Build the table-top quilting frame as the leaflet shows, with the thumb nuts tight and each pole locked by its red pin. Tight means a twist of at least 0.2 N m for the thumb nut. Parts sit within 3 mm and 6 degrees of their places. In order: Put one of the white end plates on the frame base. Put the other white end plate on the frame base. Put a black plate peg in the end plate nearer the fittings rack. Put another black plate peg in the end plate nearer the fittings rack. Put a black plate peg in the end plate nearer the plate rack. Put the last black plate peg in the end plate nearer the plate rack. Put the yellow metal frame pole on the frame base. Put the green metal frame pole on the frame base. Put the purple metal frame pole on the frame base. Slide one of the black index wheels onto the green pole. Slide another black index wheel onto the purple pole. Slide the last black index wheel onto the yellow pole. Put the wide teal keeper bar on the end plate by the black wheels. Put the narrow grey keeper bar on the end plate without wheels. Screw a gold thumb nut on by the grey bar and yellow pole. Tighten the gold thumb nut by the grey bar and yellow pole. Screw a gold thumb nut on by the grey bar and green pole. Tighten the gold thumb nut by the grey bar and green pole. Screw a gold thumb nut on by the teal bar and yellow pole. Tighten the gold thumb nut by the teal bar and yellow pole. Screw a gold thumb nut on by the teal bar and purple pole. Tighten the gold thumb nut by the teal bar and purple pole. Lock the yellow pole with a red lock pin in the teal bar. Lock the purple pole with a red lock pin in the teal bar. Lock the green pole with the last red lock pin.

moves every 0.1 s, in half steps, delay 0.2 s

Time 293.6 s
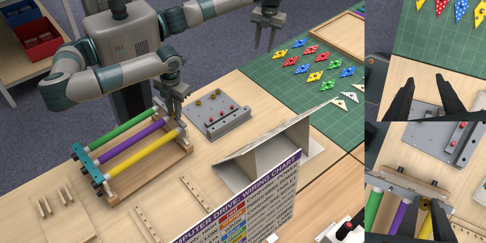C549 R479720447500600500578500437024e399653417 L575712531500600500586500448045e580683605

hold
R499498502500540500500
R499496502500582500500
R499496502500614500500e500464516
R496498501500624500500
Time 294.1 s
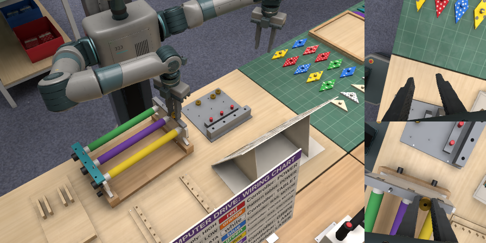C549 R479720447500600500575500433024e399652417 L575712531500600500586500448045e580683606

R496498501500626500500
R496498501500620500500e500458523
R496496501500586500500
R496496501500548500500
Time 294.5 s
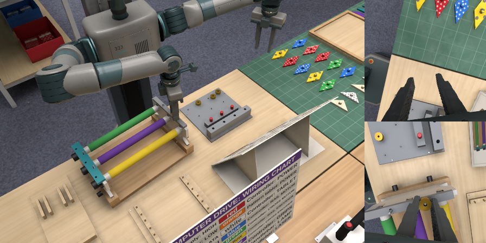C549 R479720447500600500517500401024e398646420 L575712531500600500586500448045e580683606

hold
hold
hold
hold
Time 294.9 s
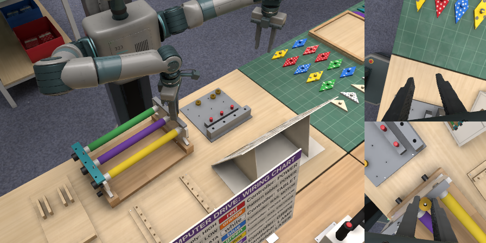C549 R479720447500600500479500402024e398642422 L575712531500600500586500448045e580683605

R499496502
R499496502500506500500
R499498502500540500500
R496498501500580500500
R496498501502610499500
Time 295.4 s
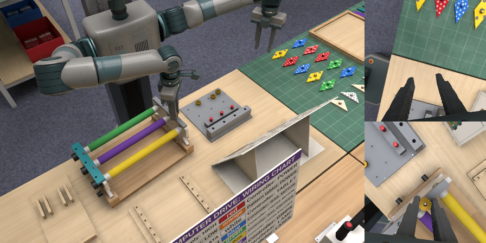C549 R479720447500600500478500402024e398642422 L575712531500600500586500448045e580683605

R496498501502622499500e501456529
R496498501500626500500
R499498502500620500500
R498498501500586500500
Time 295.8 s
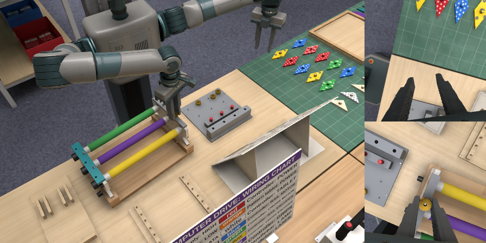C549 R479720447500600500432500427024e398637425 L575712531500600500586500448045e580683606

R498498501500546500500
R498498501500518500500
hold
hold
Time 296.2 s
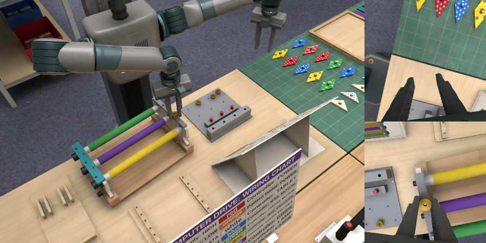C549 R479720447500600500404500472024e398631430 L575712531500600500586500448045e580683605

hold
R496498501500540500500
R496498501500580500500
R496498501500612500500
